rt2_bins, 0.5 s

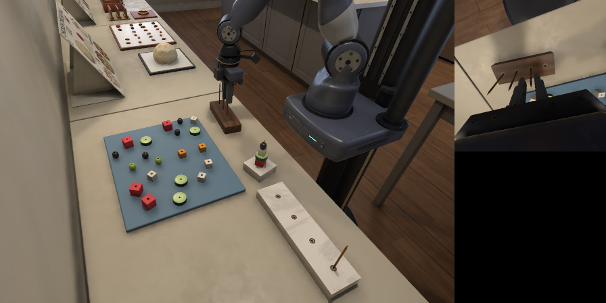R 336 -180 101, 0 0 -100, 0 100 0, 19. Base. Camera 714 554 590, -35 -66 -66, -90 43 5

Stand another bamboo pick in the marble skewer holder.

0 128 128 111 128 128 128 211 128 128 128
